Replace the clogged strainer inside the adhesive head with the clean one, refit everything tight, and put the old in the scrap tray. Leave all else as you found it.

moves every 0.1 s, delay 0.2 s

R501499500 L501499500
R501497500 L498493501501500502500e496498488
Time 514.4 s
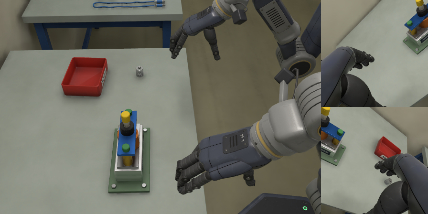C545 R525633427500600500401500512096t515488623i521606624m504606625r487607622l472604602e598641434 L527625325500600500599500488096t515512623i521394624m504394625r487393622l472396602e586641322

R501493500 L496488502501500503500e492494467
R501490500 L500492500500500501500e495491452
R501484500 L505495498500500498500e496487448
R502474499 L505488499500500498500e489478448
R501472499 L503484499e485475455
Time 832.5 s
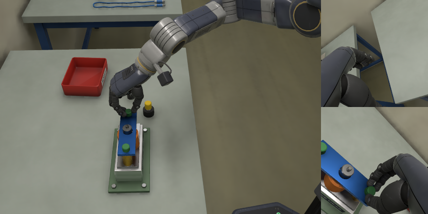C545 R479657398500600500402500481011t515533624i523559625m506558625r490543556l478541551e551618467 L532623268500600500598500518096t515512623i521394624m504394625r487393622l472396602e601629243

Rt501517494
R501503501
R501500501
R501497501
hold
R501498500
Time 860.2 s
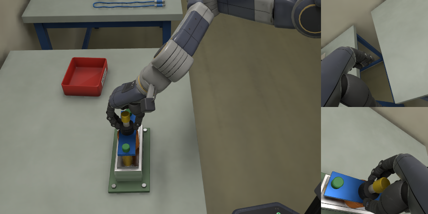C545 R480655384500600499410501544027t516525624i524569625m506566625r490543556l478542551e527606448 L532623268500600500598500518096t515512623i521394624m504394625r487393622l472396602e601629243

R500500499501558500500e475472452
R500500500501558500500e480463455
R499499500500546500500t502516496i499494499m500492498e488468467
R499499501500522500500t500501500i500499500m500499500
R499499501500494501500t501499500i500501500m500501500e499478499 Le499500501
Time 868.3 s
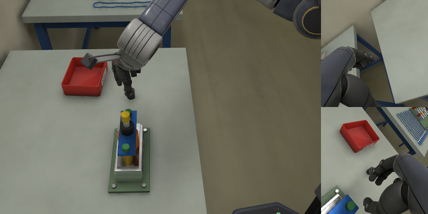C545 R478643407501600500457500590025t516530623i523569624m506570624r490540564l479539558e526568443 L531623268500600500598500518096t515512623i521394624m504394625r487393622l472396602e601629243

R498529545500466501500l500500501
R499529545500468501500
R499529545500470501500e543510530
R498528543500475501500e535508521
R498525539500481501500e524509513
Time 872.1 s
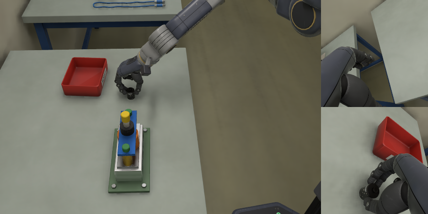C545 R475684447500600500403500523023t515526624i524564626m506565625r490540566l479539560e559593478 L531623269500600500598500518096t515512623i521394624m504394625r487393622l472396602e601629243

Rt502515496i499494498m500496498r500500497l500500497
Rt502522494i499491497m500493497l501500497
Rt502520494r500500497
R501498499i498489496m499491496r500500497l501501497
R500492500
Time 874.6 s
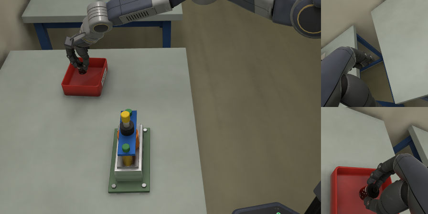C545 R433668462500600500419500558021t515528624i524563626m506564625r490543556l478542551e531594456 L531623269500600500598500518096t515512623i521394624m504394625r487393622l472396602e601629243

hold
R501512499
R500525499
R501529499
R501526500e494514489
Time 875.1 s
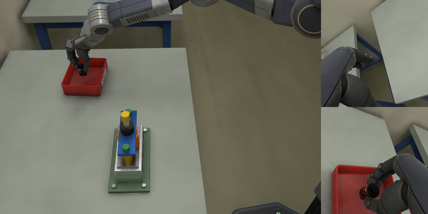C545 R433674462500600500419500558021t515528624i524563626m506564625r490543556l478542551e530598454 L531623269500600500598500518096t515512623i521394624m504394625r487393622l472396602e601629243

R501519500e494511490
R501510500t502515496i499492497m500494497
R502504499t502516496i499491497m500493497
hold
hold
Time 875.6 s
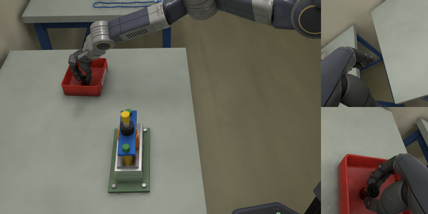C545 R433683462500600500419500558021t515528624i524563626m506564625r490543556l478542551e529603451 L531623269500600500598500518096t515512623i521394624m504394625r487393622l472396602e601629243

hold
Rt501508498i499496499m500497499
Rt500500499i499500500m500499500
Rt500498500i500502500m500502500
Rt500497500i500503500m500503500
Rt500497500i500504500m500504500
Rt500493500i500509500m500508500r500499502l500499501
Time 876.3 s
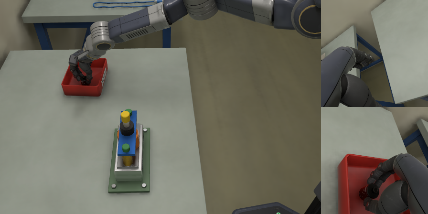C545 R433683462500600500419500558024t515526624i524564626m507565625r490543556l478542551e529603451 L531623269500600500598500518096t515512623i521394624m504394625r487393622l472396602e601629243

Rt500494500i500509500r500497503l501497503
Rt500496500r500499505l500499504
Ri500502500r500499503l500499503
Rr500500502l500500506
R501492500r500501504
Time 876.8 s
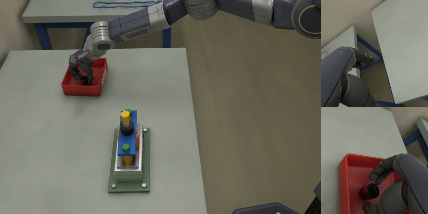C545 R433684462500600500419500558040t515519624i524575626m507574625r490541560l478540554e529603451 L531623269500600500598500518096t515512623i521394624m504394625r487393622l472396602e601629243

R501479500r500500504
R505466498500499500500
R513458496500497499500
R521456494500494500500t500492500i500508499m500509500r500499501e519466524 Le499499500
R525457492500492500500t500484500i500517499m500517500r500499501e523464524
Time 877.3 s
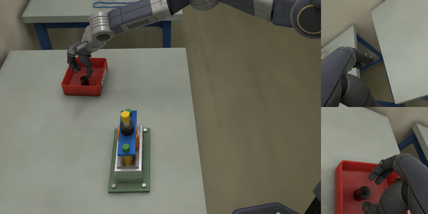C545 R435670461500600500418500557040t515519624i524574626m507574625r490541564l478540559e533594458 L531623269500600500598500518096t515512623i521394624m504394625r487393622l472396602e601629243

R527458491500492499500t500477500i500524500m500524500r500499501e526468521
R527458490499491499500r500500501e526471518
R526460490499492499500
R523465491499494500500
R517473494499496500500e515491508
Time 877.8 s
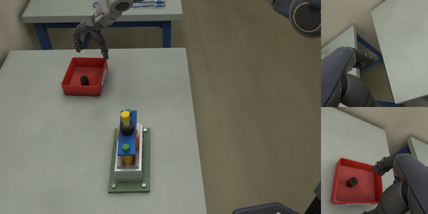C545 R449647457500600500410500543089t515495624i524599626m507599625r490540566l478540559e547576470 L531623269500600500598500518096t515512623i521394624m504394625r487393622l472396602e601629243

R511483496e510500506
R506492498e503504503
R502497499
hold
hold
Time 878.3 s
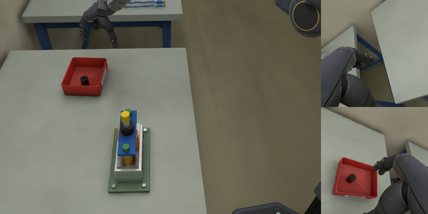C545 R454639455500600500408500540090t515495624i524600626m507599625r490540566l478540559e552574473 L531623269500600500598500518096t515512623i521394624m504394625r487393622l472396602e601629243

R502499500
hold
hold
hold
hold
hold
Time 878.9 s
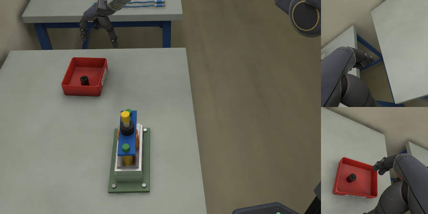C545 R455639455500600500408500540090t515495624i524600626m507599625r490540566l478540559e552574473 L531623269500600500598500518096t515512623i521394624m504394625r487393622l472396602e601629243

hold
hold
hold
hold
hold
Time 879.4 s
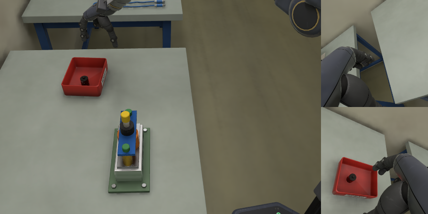C545 R455639455500600500408500540090t515495624i524600626m507599625r490540566l478540559e552574473 L531623269500600500598500518096t515512623i521394624m504394625r487393622l472396602e601629243

done
